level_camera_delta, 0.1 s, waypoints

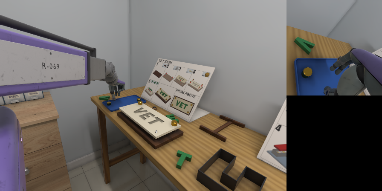R -154 321 817, 4 99 13, 19 -13 97, 38, tips 15 21 122, 24 74 123, 6 74 123, -9 31 79, -18 32 70. Base. Camera 391, 1 36 93, 100 -2 0

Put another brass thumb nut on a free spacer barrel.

R466508513491459500499t500500500r500500499l500500501 B500499500
